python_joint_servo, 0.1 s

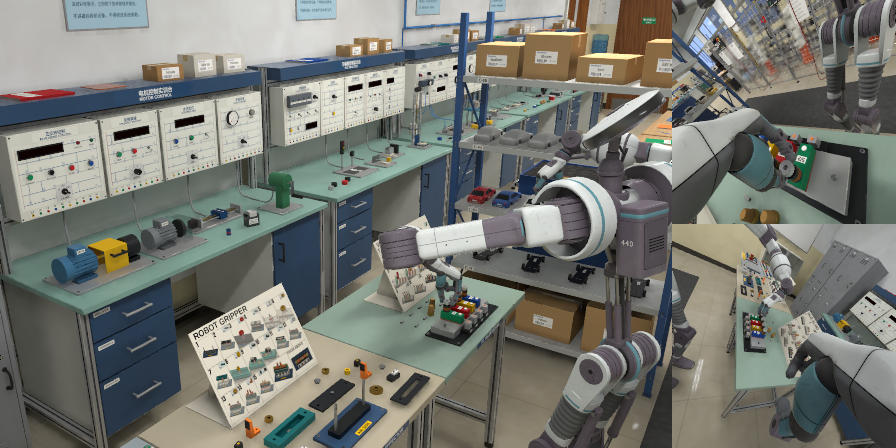R joints 108 74 -96 97 125 -72 -62, 597 -401 384, 0 0 -100, 17 99 0, 22, tips 24 29 133, 25 88 135, 9 54 92. L joints 80 61 -96 108 112 -58 -77, 492 208 112, 0 -1 -100, 35 94 -1, 0, tips 6 -45 153, 39 -71 155, 9 -54 87. Torso joints 558. Base. Camera -1105 1653 1169, 81 -49 -34, -52 -86 0
right.servo_j([1.884, 1.289, -1.683, 1.699, 2.178, -1.255, -1.078])
right.gripper.move(0.022)
right.move_thumb(0.024, 0.029, 0.133)
right.move_index(0.025, 0.088, 0.135)
right.move_middle(0.009, 0.054, 0.092)
left.servo_j([1.398, 1.058, -1.670, 1.887, 1.955, -1.006, -1.346])
left.gripper.move(0.000)
left.move_thumb(0.006, -0.045, 0.153)
left.move_index(0.039, -0.071, 0.155)
left.move_middle(0.009, -0.054, 0.087)
torso.move(0.558)
base.move(0.000, 0.000, 0.000)

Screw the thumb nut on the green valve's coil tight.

right.move_thumb(0.025, 0.029, 0.133)
left.servo_j([1.398, 1.059, -1.670, 1.887, 1.953, -1.005, -1.347])
left.gripper.move(0.001)
left.move_thumb(0.003, -0.042, 0.153)
left.move_index(0.041, -0.073, 0.155)
